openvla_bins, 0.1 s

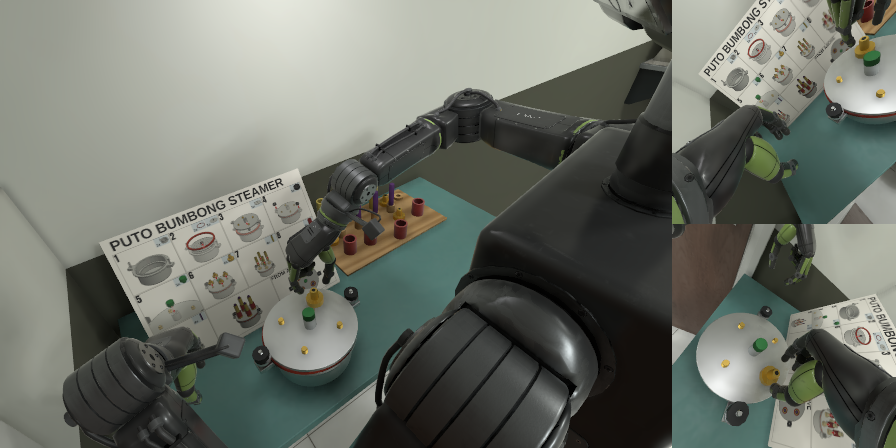R -46 119 674, 5 78 62, -90 30 -30, 24, tips 15 20 124, 15 74 126, 6 44 74, -10 40 66, -21 39 59. L -217 240 521, 5 78 62, 35 57 -75, 41, tips 15 -19 124, 23 -75 125, 6 -75 125, -10 -40 66, -22 -39 60. Base. Camera 1470, -6 -78 -62

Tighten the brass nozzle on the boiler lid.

128 128 128 128 128 128 91 128 122 129 129 134 129 128 130 138 128 128 128 128 128 128 128 128 128 128 128 128 108 128 128 128 128 128 128 128 128 128 128 128 128 128 128 128 128 128 128
